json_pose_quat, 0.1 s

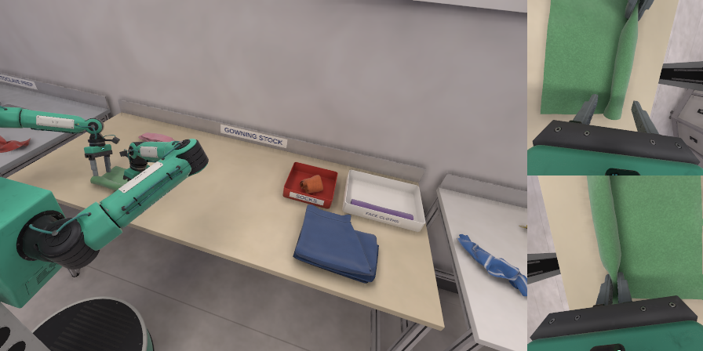R 522 -58 29, -23 23 -95, 97 -2 -24, 10. L 550 121 63, -38 -20 -90, -92 3 38, 64. Base. Camera -243 -822 901, 76 17 -62, 27 -96 7
{"right": {"position": [0.522, -0.058, 0.029], "rotation": [0.165, -0.715, -0.679, 0.002], "gripper": 0.010}, "left": {"position": [0.550, 0.121, 0.063], "rotation": [0.212, 0.693, -0.686, -0.066], "gripper": 0.064}, "base": [0.000, 0.000, 0.000]}

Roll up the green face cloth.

{"right": {"position": [0.523, -0.058, 0.030], "rotation": [0.197, -0.714, -0.671, 0.037], "gripper": 0.007}, "left": {"position": [0.552, 0.121, 0.066], "rotation": [0.172, 0.695, -0.698, -0.020]}}
